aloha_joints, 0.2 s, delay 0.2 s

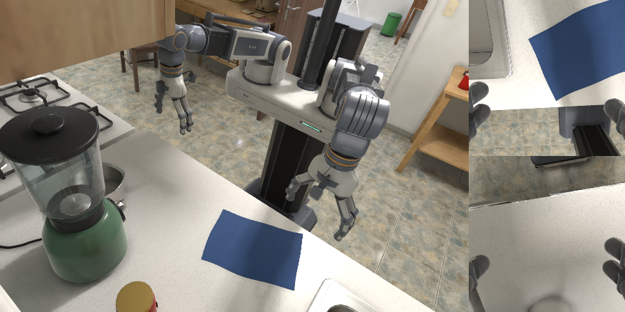R joints 1 105 78 0 -105 -85, 531 -180 167, 0 0 -100, 11 99 0, 108, tips 0 -63 146, 12 62 147, -12 62 147. L joints 15 107 175 0 -107 69, 600 316 210, 0 0 -100, -11 -99 0, 109, tips 0 64 146, 12 -62 147, -12 -62 147. Torso joints 682. Camera 1057 372 688, -65 -39 -65, -60 79 12
[0.259, 1.866, 0.175, -0.001, -1.867, 1.200, 0.86, 0.000, 0.064, 0.146, 0.012, -0.062, 0.147, -0.012, -0.062, 0.147, 0.019, 1.834, 0.078, -0.003, -1.837, -1.482, 0.86, 0.000, -0.063, 0.146, 0.012, 0.062, 0.147, -0.012, 0.062, 0.147, 0.682]

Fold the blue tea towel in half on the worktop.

[0.253, 1.812, 0.161, 0.001, -1.806, 0.858, 0.71, 0.000, 0.053, 0.146, 0.012, -0.052, 0.147, -0.012, -0.052, 0.147, -0.168, 1.776, 0.118, 0.001, -1.774, -0.942, 0.70, 0.000, -0.053, 0.145, 0.012, 0.051, 0.146, -0.012, 0.051, 0.146, 0.682]
